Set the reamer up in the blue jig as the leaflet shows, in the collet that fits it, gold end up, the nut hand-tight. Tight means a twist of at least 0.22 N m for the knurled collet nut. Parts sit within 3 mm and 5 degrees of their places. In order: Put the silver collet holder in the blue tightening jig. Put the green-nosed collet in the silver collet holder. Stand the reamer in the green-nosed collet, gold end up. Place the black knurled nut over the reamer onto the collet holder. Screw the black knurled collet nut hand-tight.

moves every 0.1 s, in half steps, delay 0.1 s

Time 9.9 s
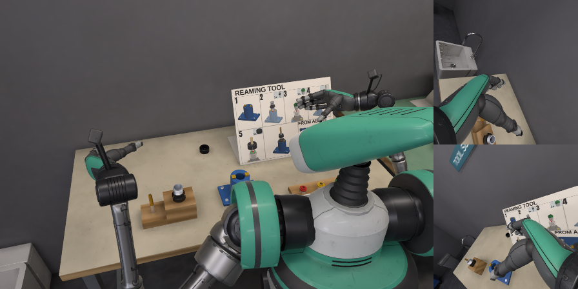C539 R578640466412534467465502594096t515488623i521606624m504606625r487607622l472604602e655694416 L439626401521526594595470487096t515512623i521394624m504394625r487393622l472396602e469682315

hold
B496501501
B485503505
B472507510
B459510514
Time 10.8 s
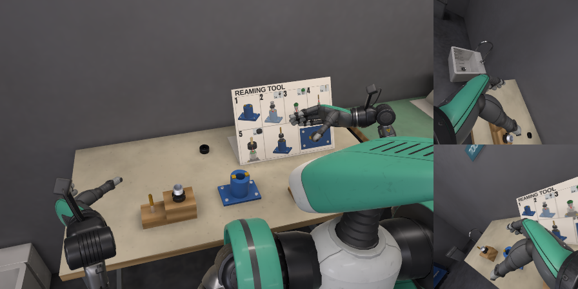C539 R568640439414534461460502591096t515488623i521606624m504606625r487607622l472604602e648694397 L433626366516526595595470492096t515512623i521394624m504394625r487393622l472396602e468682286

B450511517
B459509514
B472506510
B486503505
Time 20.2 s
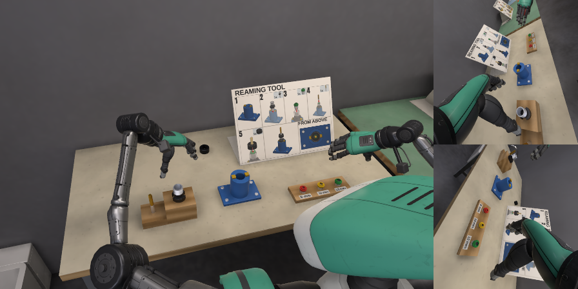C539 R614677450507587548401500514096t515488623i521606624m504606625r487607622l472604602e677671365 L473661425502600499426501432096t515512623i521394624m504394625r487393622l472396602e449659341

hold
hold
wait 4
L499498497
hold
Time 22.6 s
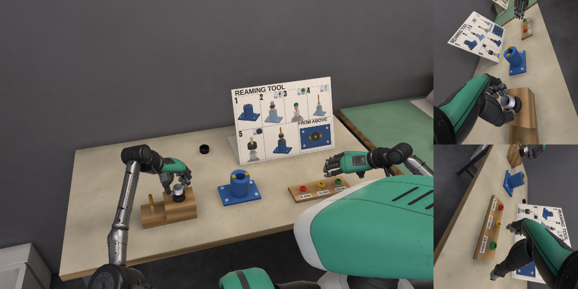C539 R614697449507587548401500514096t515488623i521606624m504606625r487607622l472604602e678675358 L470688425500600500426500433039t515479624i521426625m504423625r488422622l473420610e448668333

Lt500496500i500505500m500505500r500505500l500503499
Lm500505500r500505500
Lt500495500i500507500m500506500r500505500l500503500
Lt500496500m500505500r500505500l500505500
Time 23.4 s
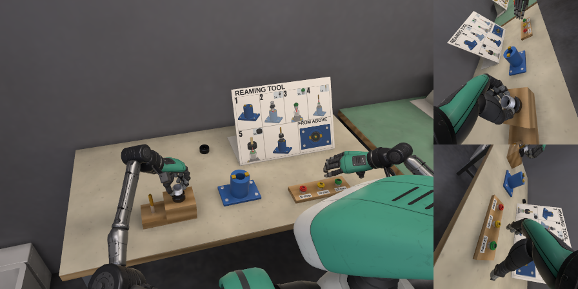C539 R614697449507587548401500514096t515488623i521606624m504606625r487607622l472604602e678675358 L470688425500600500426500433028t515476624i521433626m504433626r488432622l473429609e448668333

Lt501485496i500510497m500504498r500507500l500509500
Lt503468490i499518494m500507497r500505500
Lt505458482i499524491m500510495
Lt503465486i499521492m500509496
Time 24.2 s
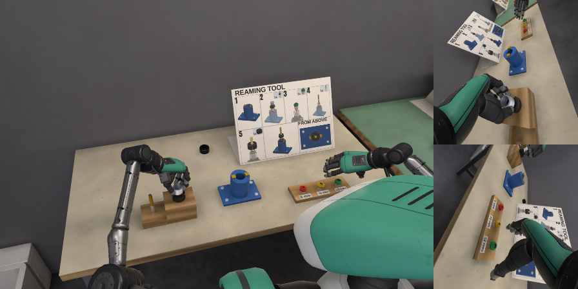C539 R614697449507587548401500514096t515488623i521606624m504606625r487607622l472604602e678675358 L470688425500600500426500433022t515471624i523435626m504433626r488442622l472440609e448668333

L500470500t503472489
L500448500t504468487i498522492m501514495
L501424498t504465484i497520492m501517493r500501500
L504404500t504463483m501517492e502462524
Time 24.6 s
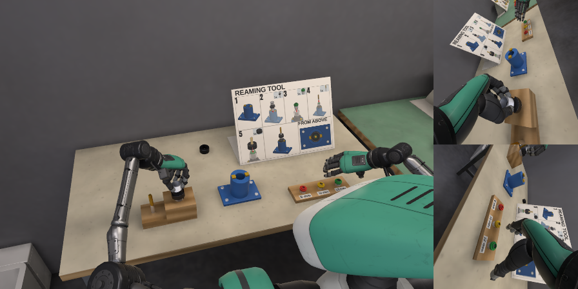C539 R614697450507587548401500514096t515488623i521606624m504606625r487607622l472604602e678675358 L469683425500600500426500433020t516471624i523439625m503432627r488442622l472440609e448666334

L516398504
L533410511t504464483i499521491
L563442522
L586472530
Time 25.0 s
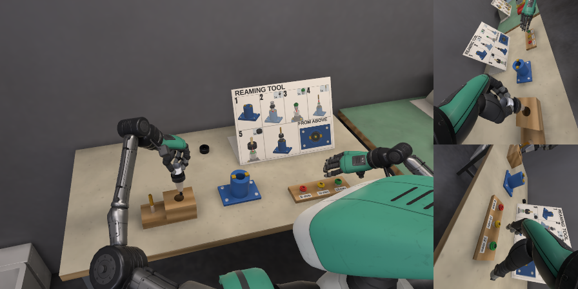C539 R614697449507587548401500514096t515488623i521606624m504606625r487607622l472604602e679676358 L473664426501600500426500433020t516470624i520438625m503433626r487442622l472440609e450659341

L596490533
L597494536
L598494534
L596494533
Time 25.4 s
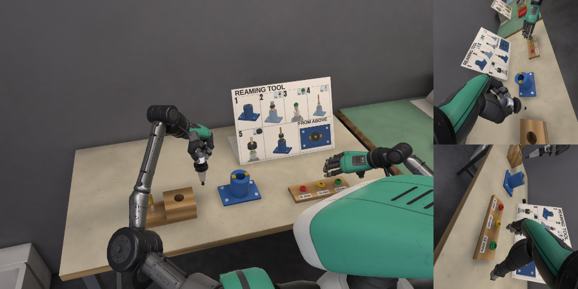C539 R614697449507587548401500514096t515488623i521606624m504606625r487607622l472604602e679676358 L492661434500600499426500433019t516470624i521438625m503433626r487442622l472440609e457658351

L592494531t502465483m502518492
L586496530
L577496527e538488531
L565496523
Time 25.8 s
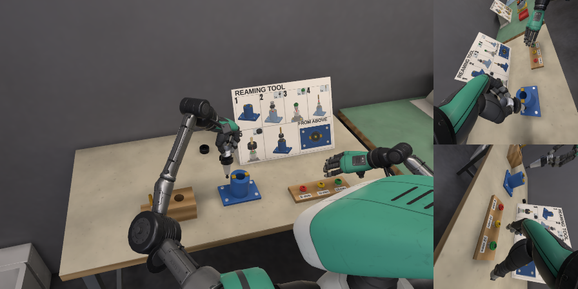C539 R614697449507587548401500514096t515488623i521606624m504606625r487607622l472604602e679676358 L512661441500600499426500433019t516470624i521438625m503433626r487442622l472440609e467657361

L550496517
L535498511
L518498505
hold
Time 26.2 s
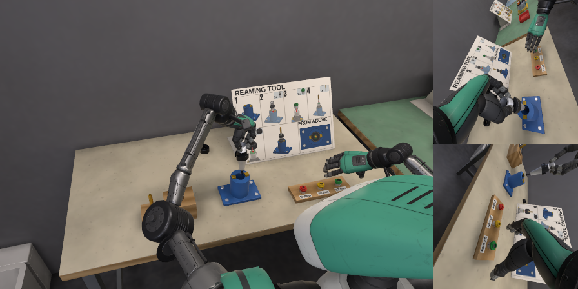C539 R614697449507587548401500514096t515488623i521606624m504606625r487607622l472604602e678675358 L523661445500600500426500433019t516470624i521438625m503433626r487442622l472440609e473655365

hold
hold
hold
hold
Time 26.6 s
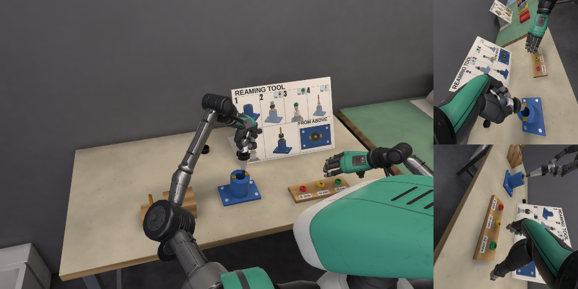C539 R614697449507587548401500514096t515488623i521606624m504606625r487607622l472604602e679676358 L524661446500600500426500433019t516470624i521438625m503433626r487442622l472440609e474655366

Lt501465484i499520492m502519491r500501499
hold
hold
L498516495510502506500
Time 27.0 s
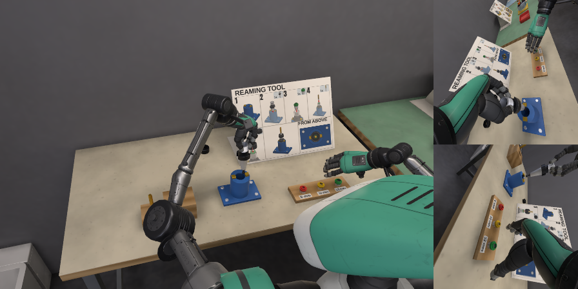C539 R614697449507587548401500514096t515488623i521606624m504606625r487607622l472604602e679676358 L524661446500600500426500433019t516470624i522439625m503432626r487442622l472440609e474655366

L496540491519504511500
L496554491514504508500
L497554494505502503500
L499552497
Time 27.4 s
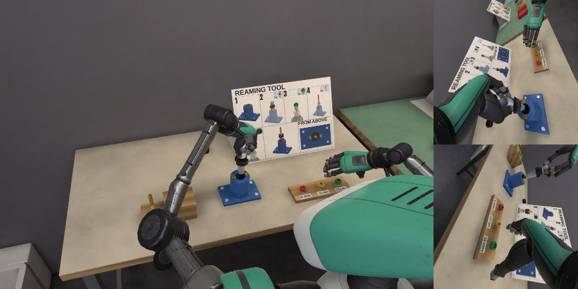C539 R614697449507587548401500514096t515488623i521606624m504606625r487607622l472604602e679676358 L523669445495600509424502435019t515470624i523439625m503432626r487442622l472440609e470661362

L501548498
L501538498
L499532497
L499522497
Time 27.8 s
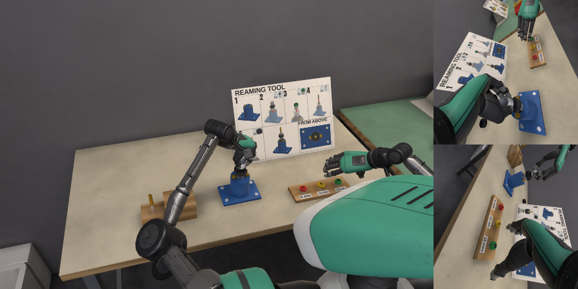C539 R614697450507587548401500514096t515488623i521606624m504606625r487607622l472604602e679676358 L523680445495599509424502435019t515470624i523439625m503432626r487442622l472440609e468666360

L501514498
L501506498m502520490
hold
hold
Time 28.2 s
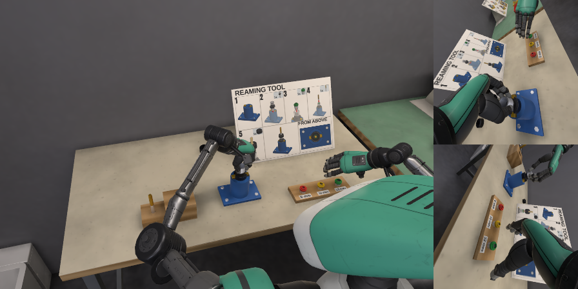C539 R614697449507587548401500514096t515488623i521606624m504606625r487607622l472604602e679675358 L523684445495599509424502435019t515470624i523440625m503432626r487442622l472440609e468668358

L501500498
L501502498
L501504498
L501506498
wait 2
Rm500499500
Ri498500500m500485500r500492501l500498501
Ri496500500m500453485r500462496l502480507
Ri495500500m501445465r502437471l505448498
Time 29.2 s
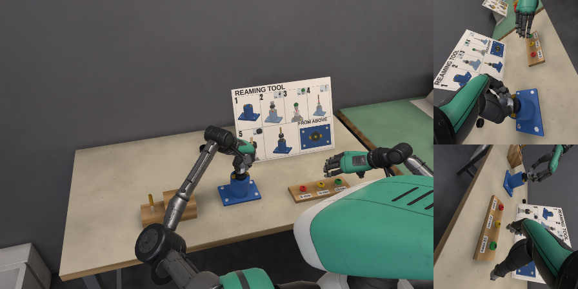C539 R614697449507587548401500514096t515488623i521606624m504603625r488605622l472604602e679676358 L523684445495599509424502435019t515470624i523440625m504432626r487442621l472440609e468668358

Rm502457453r502445450l507438471
Ri498500500m502481463r502472451l505457452
Rr501495472l502486460
Rl501499484
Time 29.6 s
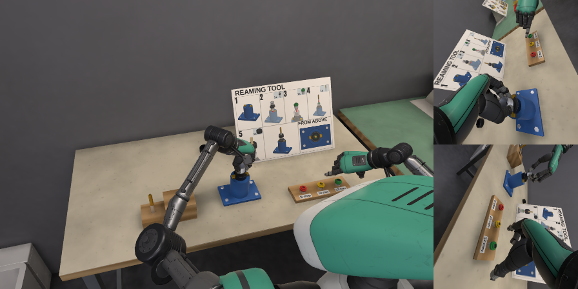C539 R614697449507587548401500514072t515488623i516604624m506545580r490540577l479539579e679676358 L523684445495599509424502435019t515470624i523440625m504432626r487442621l472440609e468668358

Rr500501497l501500498
R500508504t500505501i500495501r500500498l500500498 L501508498t500482494i498509497m501511496
R497526514t500511501i500489501l500501497 L501506498t499500500i500501500m500501500r500501500
R495538518t500512501i500489501 L501504498t500501500i500499500m500499500r500499500l500499500
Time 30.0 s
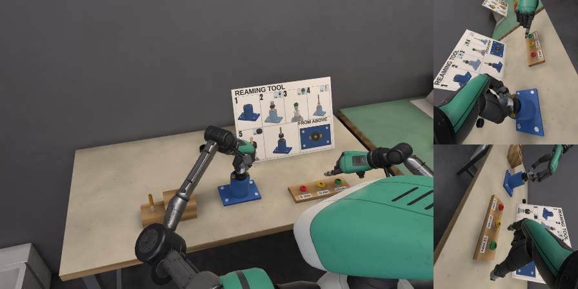C539 R614697450507587548401500514070t515489623i516604624m506543574r490541567l479538562e678676358 L523684445495599509424502435019t515470624i522439625m503432626r487442621l472440609e468668358

R497540514t500513500i500488500 L500502500t500501500i501499500m500499500r500498500l500498500
R498534508t500512500i500487500 L498490499t500501500i500498500m500498500r500497500l500497500
R500528504t500513500i500487500 L499470497t500502500i500497500m500497500r500496500l500496500
R498518503t500514500i500487500 L490452494502502501500t500508500i500489500m500492499r500487500l499487500e492474502
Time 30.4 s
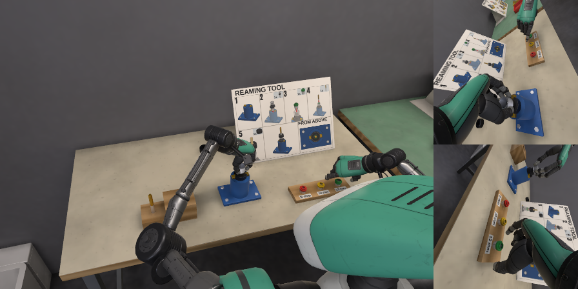C539 R613705453507587548401500514046t515505624i516588625m506543574r490540566l479539560e676679359 L523684445495599509424502435024t515473624i523437625m503430626r487440622l472438609e468668359

Rt500512500i500493500 L470440488505504503500t500513500i499485500m501488499r501487500l498483500
R500500500t500509499i500491499m500500499r500500499l500500499 L442448477509508505500t500516500i499482500m501485499r501484500l500481500
Rt500498500i500499500m500501500r501500500l501500500 L418472465509512508500t500517500i499482500m501484500r500482500l501485500
Rt500501500i500498500r500500501l501500500 L404490459511514509500t500517500i499482500m500484500r500480500l502486499
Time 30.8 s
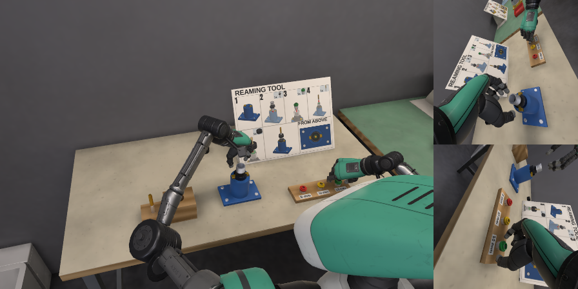C539 R613708453507587548401500514025t515519624i516575625m506543574r490540566l479539560e675680359 L516673442493599513422503437049t515484624i522422626m504418625r488426622l471421609e464663357

Rt501510499i501489499m500500499r500500499l500500499 L400496457514514508500t500516500i499485500m500485500r500482500l501488497
Rt500501500i500499500m500499500r499500500l499500500 L400498457514514508500i499490499m500492499r500487500
Rt500506499i500494499l500500499 L400498457513514510500i500495500m500498500l500493497
Rt499496501i499505501m500500501r500500501l500500501 L400496457513514510500i500498500m500501500e456490427
